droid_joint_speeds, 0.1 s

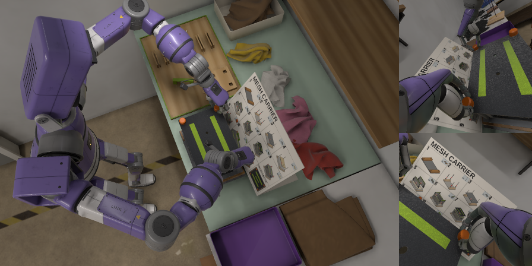R joints 97 33 -104 87 54 -44 51, 575 -78 187, -1 -1 -100, 93 36 -1, 17, tips 14 32 124, 25 63 125, 6 64 125, -10 42 57. L joints 92 52 -97 99 72 -37 10, 507 154 188, 0 1 -100, -73 68 1, 17, tips 16 -31 124, 23 -64 125, 5 -63 125, -10 -42 56. Torso joints 503. Base. Camera 454 -413 1414, -2 35 -94, 100 -8 -5

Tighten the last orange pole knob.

[-0.19, -0.39, 0.18, -0.06, -0.56, -1.33, 1.86, 0.98, 0.000, 0.000, 0.000, 0.000, 0.000, 0.000, 0.000, 0.000, 0.000, 0.000, 0.000, 0.000, -0.14, -0.20, 0.25, -0.62, 1.60, -0.39, -2.57, 0.98, 0.000, 0.000, 0.000, 0.000, 0.000, 0.000, 0.000, 0.000, 0.000, 0.000, 0.000, 0.000, 0.006, 0.000, 0.000, 0.00]
